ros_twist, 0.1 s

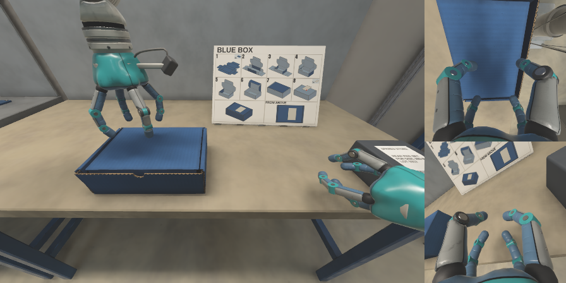R 361 -253 869, 89 17 -43, -37 -26 -89, 40, tips 0 -27 123, 26 0 123, 0 26 123, -26 0 123. L 428 159 944, -5 0 -100, -70 -72 3, 89, tips 0 53 123, 47 0 123, 0 -49 124, -49 0 123. Base. Head 0 36. Camera 164 0 1088, 81 0 -59, 0 -100 0

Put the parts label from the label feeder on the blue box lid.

right_twist: {linear: {x: -0.047, y: -0.038, z: 0.001}, angular: {x: -0.34, y: -0.43, z: 0.24}}
right_gripper: {position: 0.040}
right_thumb: {thumb_x: 0.000, thumb_y: 0.000, thumb_z: 0.000}
right_index: {index_x: 0.000, index_y: 0.000, index_z: 0.000}
right_middle: {middle_x: 0.000, middle_y: 0.000, middle_z: 0.000}
right_ring: {ring_x: 0.000, ring_y: 0.000, ring_z: 0.000}
left_twist: {linear: {x: 0.018, y: 0.015, z: 0.016}, angular: {x: 0.00, y: -0.08, z: 0.00}}
left_gripper: {position: 0.072}
left_thumb: {thumb_x: 0.000, thumb_y: -0.023, thumb_z: 0.000}
left_index: {index_x: -0.036, index_y: 0.000, index_z: 0.000}
left_middle: {middle_x: 0.000, middle_y: 0.033, middle_z: 0.000}
left_ring: {ring_x: 0.044, ring_y: 0.000, ring_z: 0.000}
cmd_vel: {linear: {x: 0.000, y: 0.000}, angular: {z: 0.00}}
head: {pan: 0.00, tilt: 0.00}
